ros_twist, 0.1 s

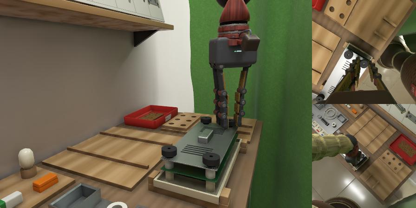R 452 -212 904, -1 0 -100, -100 6 1, 24. Camera 705 249 1056, -16 -96 -22, -98 18 -3

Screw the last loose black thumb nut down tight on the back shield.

twist: {linear: {x: 0.000, y: 0.000, z: 0.000}, angular: {x: 0.00, y: 0.00, z: -0.60}}
gripper: {position: 0.038}
